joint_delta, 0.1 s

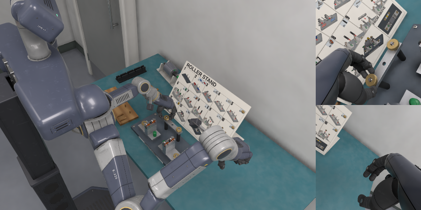R joints 97 70 -49 95 78 -94 -13, 369 -519 369, 0 0 -100, 100 0 0, 37, tips 15 21 124, 24 73 125, 6 73 125, -10 41 66, -22 39 60. L joints 97 -47 -98 86 -28 -61 -32, 479 -71 113, 0 0 -100, -87 49 0, 24, tips 14 -29 124, 25 -68 125, 5 -67 125, -10 -43 56, -22 -42 51. Torso joints 735. Base. Camera -109 -775 1130, 43 56 -71, 79 -61 0

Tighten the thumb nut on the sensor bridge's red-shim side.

R499500499499499501500501t500500500i500500500m501499500r500500500l500500500 L449453533476276579801508t501505500i499496500m500495500r500501502l500501502 B500500500
